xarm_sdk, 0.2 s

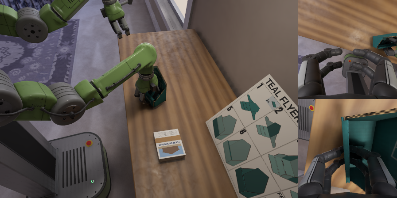R 520 0 763, 5 2 -100, 95 32 5, 3, tips 18 -9 143, 18 9 142, -18 10 142, -18 -9 143. L 470 250 954, 21 1 -98, 15 -99 2, 23, tips 19 19 130, 18 -19 130, -18 -19 131, -18 19 130. Base. Camera 369 -500 1406, 19 60 -78, 96 -28 1
right.set_servo_cartesian([520.3, 0.2, 763.4, 177.1, -0.2, 108.7])
right.set_gripper_position(18)
right.move_thumb(18.3, -9.3, 142.7)
right.move_index(18.4, 9.4, 142.0)
right.move_middle(-18.4, 9.7, 142.4)
right.move_ring(-18.4, -8.8, 143.3)
left.set_servo_cartesian([469.9, 249.8, 953.6, 178.6, -12.0, 9.1])
left.set_gripper_position(152)
left.move_thumb(18.5, 19.3, 130.3)
left.move_index(18.4, -19.2, 130.4)
left.move_middle(-18.4, -19.4, 130.7)
left.move_ring(-18.4, 19.1, 130.3)
base.move(0.0, 0.0, 0.0)

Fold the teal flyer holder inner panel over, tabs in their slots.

right.set_servo_cartesian([527.2, -6.3, 762.2, 177.1, -0.1, 101.9])
right.set_gripper_position(0)
right.move_thumb(18.3, 12.7, 129.7)
right.move_index(18.4, -18.6, 126.0)
right.move_middle(-18.4, -21.3, 123.4)
right.move_ring(-18.4, 26.2, 118.2)
left.set_servo_cartesian([470.0, 249.9, 953.5, 178.6, -12.0, 9.1])
left.set_gripper_position(153)
left.move_thumb(18.5, 19.5, 130.9)
left.move_index(18.4, -19.0, 131.0)
left.move_middle(-18.4, -19.5, 129.9)
left.move_ring(-18.4, 19.3, 129.6)
